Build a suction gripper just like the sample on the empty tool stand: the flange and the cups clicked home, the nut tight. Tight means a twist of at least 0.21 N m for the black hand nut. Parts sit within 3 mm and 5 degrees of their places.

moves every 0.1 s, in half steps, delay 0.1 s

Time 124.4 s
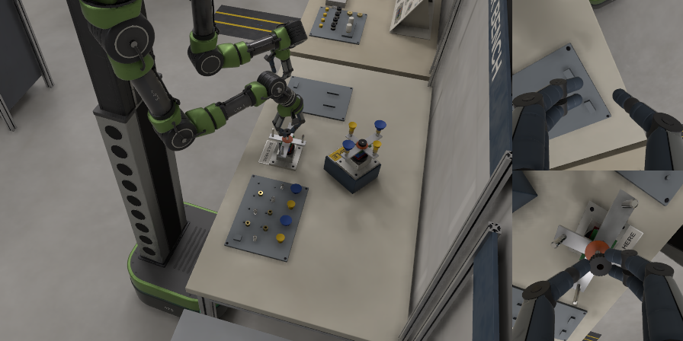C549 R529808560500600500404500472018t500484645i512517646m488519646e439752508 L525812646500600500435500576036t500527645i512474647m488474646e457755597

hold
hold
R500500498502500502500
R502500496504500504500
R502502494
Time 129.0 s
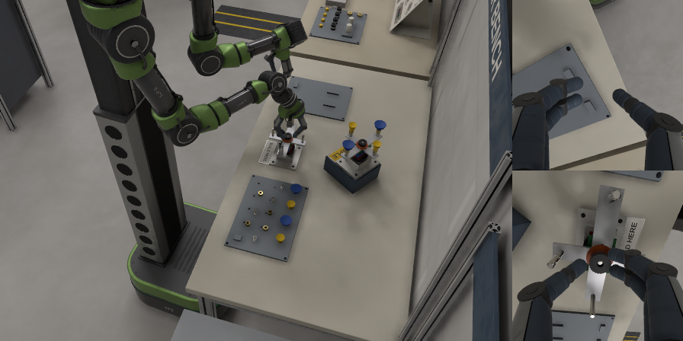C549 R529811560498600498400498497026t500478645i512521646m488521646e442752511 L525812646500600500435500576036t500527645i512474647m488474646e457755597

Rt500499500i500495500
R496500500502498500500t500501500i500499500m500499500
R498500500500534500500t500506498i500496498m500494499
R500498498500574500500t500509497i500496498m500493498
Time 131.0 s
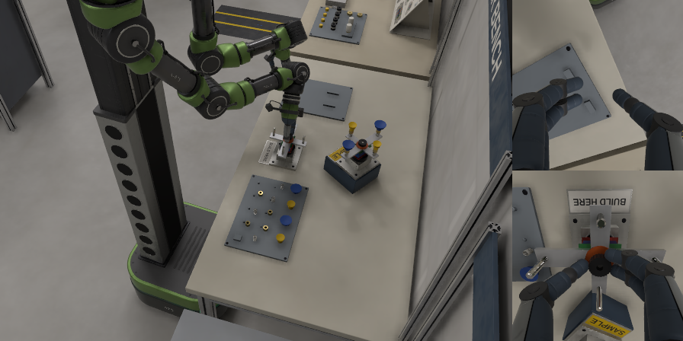C549 R529812559500600500522500598023t500480645i512518646m488522646e463739527 L525812646500600500435500576036t500527645i512474647m488474646e457755597

R498480496502374500500m500498500
R500478498500358500500
R500484498500352500500
R502490500498350498500i500501500
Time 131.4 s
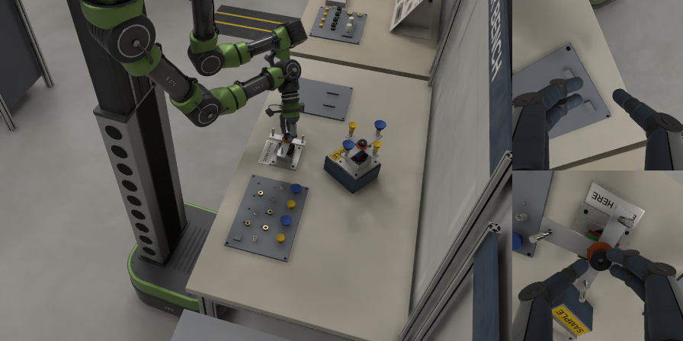C549 R529809559499600501457499590023t500480645i512519646m488521646e452746521 L525812646500600500435500576036t500527645i512474647m488474646e457755597

R502500500500350498500t500499500i500502500
R502508502500350498500t500498500
R498516502502352498500t500498501i500502501
R496520502502358496500t500501501i500499501m500498501
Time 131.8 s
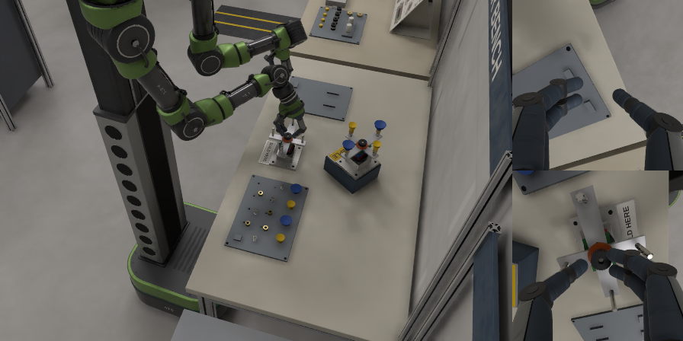C549 R530809560498600500408498539025t500479645i512520646m488521646e445750515 L525812646500600500435500576036t500527645i512474647m488474646e457755597

R494516502502392496500t500504500i500496500m500496500
R496508500502436496500t500505500i500495500m500501500
Rt500505500i500495500m500501500
R498502498502496500500t500501500i500499500m500498500
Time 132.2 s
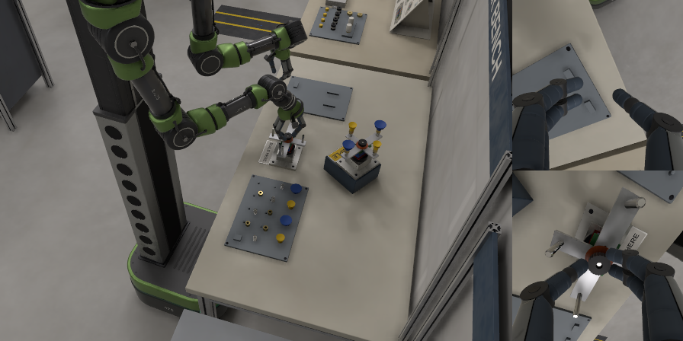C549 R529812560500600499403500475022t500481646i512518647m488520647e440752509 L524812646500600500435500576036t500527645i512474647m488474646e457755597

R498500498502530500500t500505498i500497499m500492498
R500500498502570500500t500508496i500494497m500489497
R500498498500602500500t500509496
R500498498500618500500t500508497
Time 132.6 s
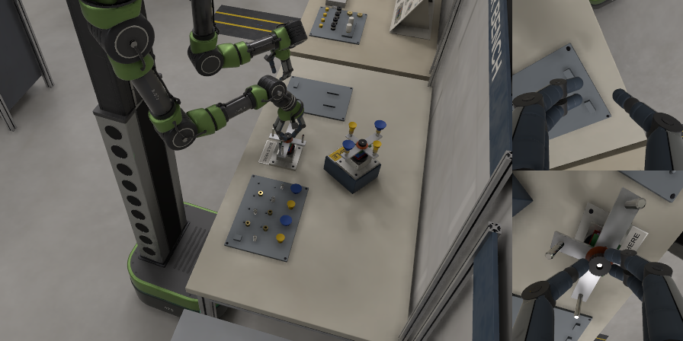C549 R529812560499600500401499484019t500482645i512516646m488520647e440752509 L525812646500600500435500576036t500527645i512474647m488474646e457755597

R498498498500624498500t500508497m500489496
R498498496498626498500t500510496i500494498m500488496
R498498496498626498500t500511496i500493498m500487496
R496498496498626500500
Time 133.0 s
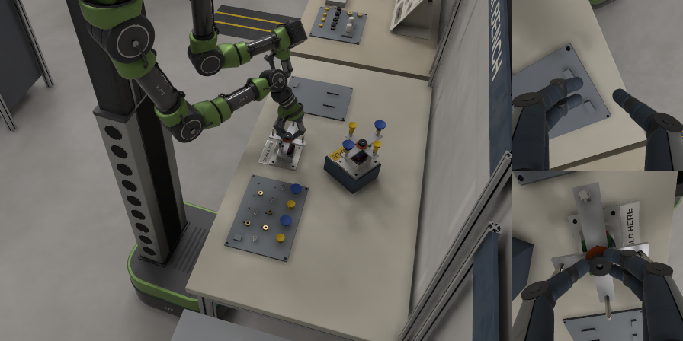C549 R529812559499600501413499548018t500483645i512516646m488520647e446750515 L525812646500600500435500576036t500527645i512474647m488474646e457755597

R496498496498626500500
R494498496498626500500
R496498498498626500500
R496498498498622502500
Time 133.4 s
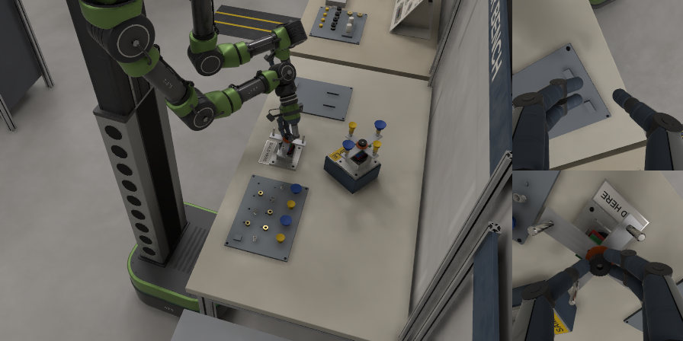C549 R529812559500600501464499593018t500483644i512516646m488520647e455745523 L525812646500600500435500576036t500527645i512474647m488474646e457755597

R496498498498594502500
R496498498498556502500
hold
R496498498500508502500
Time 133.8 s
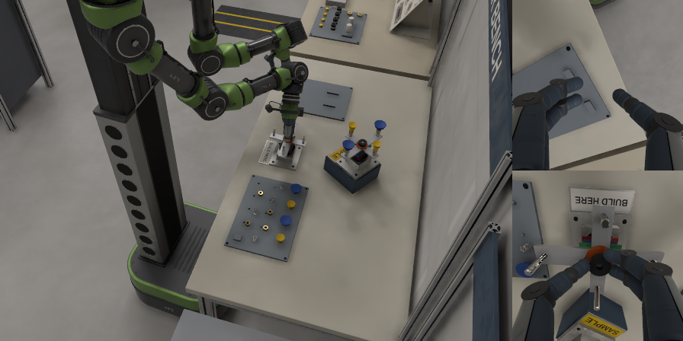C549 R529812559501600500519500598018t500483644i512516646m488520647e463739527 L525812646500600500435500576036t500527645i512474647m488474646e457755597

hold
hold
R498500498t500506498i500496499m500492498
Rt500501500i500499500m500499500
